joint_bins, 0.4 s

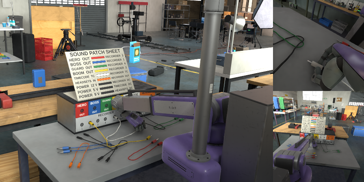R joints -7 76 224 -29 -107 169, 667 -42 7, 16 -34 -93, -91 -42 0, 0, tips 18 36 103, 19 58 104, 6 33 80, -8 30 73, -17 31 64. Torso joints 654. Base. Camera -752 900 751, 81 -52 -28, -53 -85 4

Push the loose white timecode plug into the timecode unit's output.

128 135 122 127 122 124 0 128 128 128 128 128 128 128 128 124 128 127 124 127 127 125 128 128 128 128
